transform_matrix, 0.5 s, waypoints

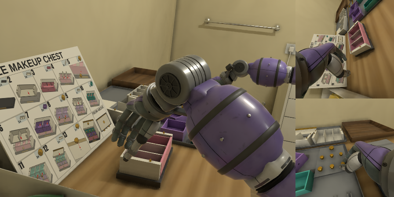R 596 -498 27, 25 49 -84, 86 -50 -3, 2, tips 19 35 124, 16 58 125, 6 45 63, -10 43 56. L 674 206 128, 39 18 -90, -42 91 0, 36, tips 15 -21 124, 21 -73 125, 4 -72 125, -13 -72 121. Base. Camera 500 728 426, 24 -92 -32, -95 -28 9
right matrix: 0.436 0.864 0.251 0.596 0.714 -0.502 0.488 -0.498 0.547 -0.033 -0.836 0.027; gripper: 0.002; thumb: 0.019 0.035 0.124; index: 0.016 0.058 0.125; middle: 0.006 0.045 0.063; ring: -0.010 0.043 0.056
left matrix: -0.819 -0.424 0.387 0.674 -0.384 0.906 0.180 0.206 -0.427 -0.001 -0.904 0.128; gripper: 0.036; thumb: 0.015 -0.021 0.124; index: 0.021 -0.073 0.125; middle: 0.004 -0.072 0.125; ring: -0.013 -0.072 0.121
base: 0.000 0.000 0.000

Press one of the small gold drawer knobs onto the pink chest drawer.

right matrix: 0.436 0.864 0.250 0.596 0.714 -0.502 0.488 -0.498 0.547 -0.034 -0.836 0.039; gripper: 0.000; thumb: 0.019 0.053 0.117; index: 0.019 0.040 0.117
